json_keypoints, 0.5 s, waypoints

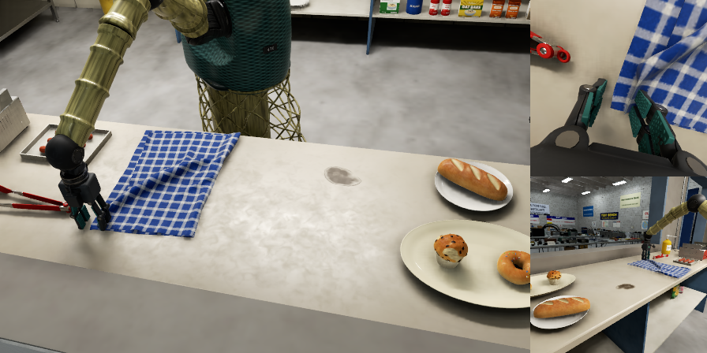R 651 -830 21, 0 0 -100, 62 78 0, 49. Camera 1691 -841 940, -67 35 -66, 51 86 -6
{"arm": {"points": [650.6, -829.6, 141.2, 629.1, -856.9, 21.2, 672.3, -802.6, 21.2]}}

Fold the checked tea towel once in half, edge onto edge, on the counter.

{"arm": {"points": [619.0, -800.3, 188.0, 601.2, -822.8, 68.1, 636.3, -778.6, 67.9]}}
